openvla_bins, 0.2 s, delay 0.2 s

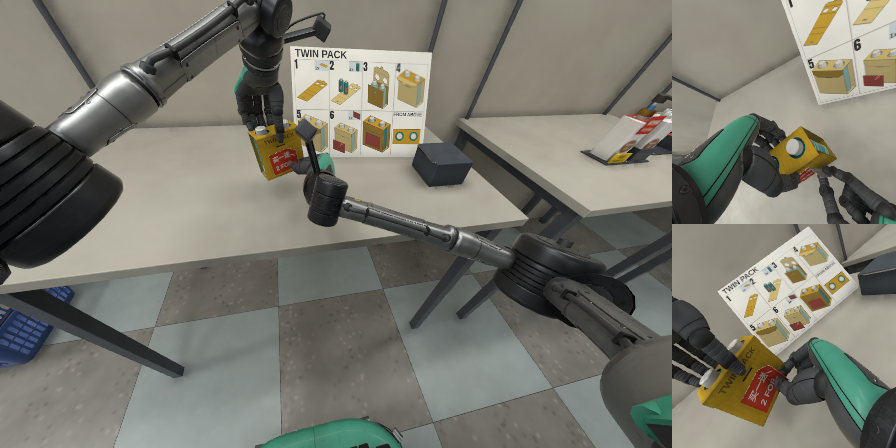R -94 -137 526, -74 -18 65, 64 -51 58, 0, tips 17 44 123, 18 56 125, 7 45 62, -10 43 56, -22 42 51. L -137 -203 495, 2 77 63, 53 53 -66, 44, tips 16 -15 124, 21 -75 125, 4 -74 125, -12 -74 122, -28 -70 109. Base. Head -12 32. Camera 375, 5 -70 -72

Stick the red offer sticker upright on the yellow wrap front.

125 129 127 130 144 142 9 128 119 129 127 136 128 128 128 130 128 127 130 128 128 130 128 128 128 128 128 128 79 128 128 128 128 128 128 128 128 128 128 128 128 128 128 128 128 128 128 128 128
